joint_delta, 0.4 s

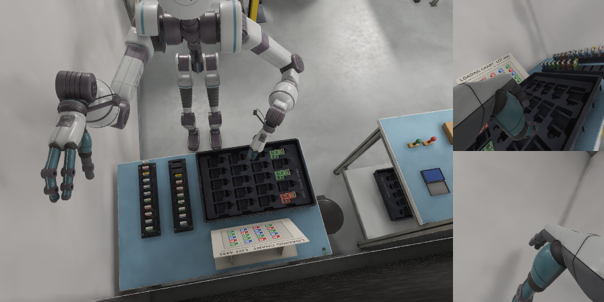R joints 107 13 -13 77 13 -71 10, 930 -234 904, 81 0 -59, 59 -1 81, 119, tips 21 -14 152, 30 130 154, 6 130 154. L joints 9 47 4 128 57 -55 4, 553 282 130, 17 -26 -95, -89 38 -26, 25, tips 21 -26 153, 23 -90 154, 8 -54 92. Torso joints 509. Base. Camera 1155 101 1582, -40 3 -92, 5 100 2

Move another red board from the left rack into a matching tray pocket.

R499500500500501501500500t500500500i500500500m500500500 L611464349525376478435500t500501500i500500500m500500500 B500500500
